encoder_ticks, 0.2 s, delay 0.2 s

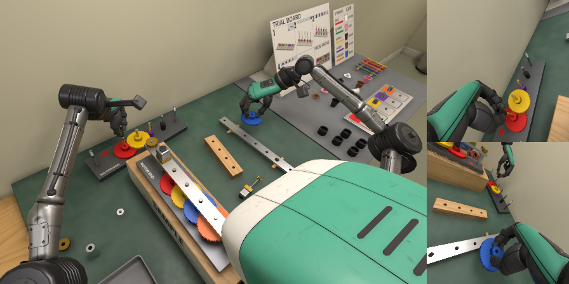R joints 108 78 -68 97 111 -75 -30, 563 -331 83, 2 3 -100, 64 77 4, 17, tips 14 33 124, 24 64 126, 7 66 125, -10 42 58, -21 41 53. L joints 116 25 -71 67 80 -74 9, 714 69 113, 0 0 -100, -84 54 0, 9, tips 14 -32 124, 24 -55 125, 6 -57 125, -10 -43 56, -22 -41 51. Torso joints 85. Base. Camera 202 189 621, 48 -46 -75, -62 -78 8
3278,2930,1279,3146,3316,1190,1707,17,14,33,124,24,64,126,7,66,125,-10,42,58,-21,41,53,3372,2337,1236,2812,2963,1201,2149,9,14,-32,124,24,-55,125,6,-57,125,-10,-43,56,-22,-41,51,85,0,0,2048

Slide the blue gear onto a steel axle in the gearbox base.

3335,2791,1219,3035,3338,1169,1631,2,15,41,122,23,60,125,6,63,124,-10,42,58,-21,41,52,3377,2337,1238,2812,2964,1198,2150,0,14,-43,121,22,-48,123,6,-53,124,-11,-43,56,-21,-41,51,84,0,0,2048
